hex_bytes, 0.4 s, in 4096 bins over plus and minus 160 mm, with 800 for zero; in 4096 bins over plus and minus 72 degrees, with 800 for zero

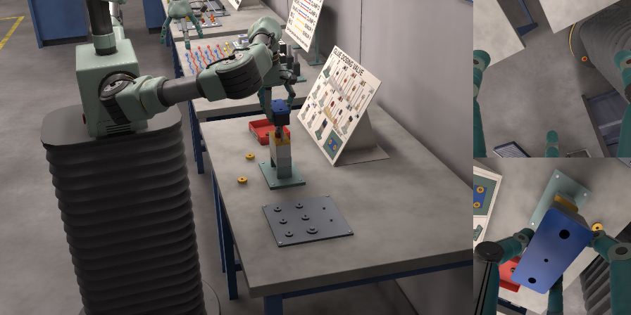R 71 646 1554, 10 99 2, -98 10 -16, 57, tips 0 -32 151, 30 24 150, -30 24 150. L -232 540 2026, 0 100 0, 25 0 -97, 142, tips 0 82 147, 71 -41 147, -71 -41 147. Base. Camera 864, -3 45 89, 100 7 0

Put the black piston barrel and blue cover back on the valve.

7F9801832800800800B56800800800800800800800800800800800800800800800000800800800800800800800800800800800800
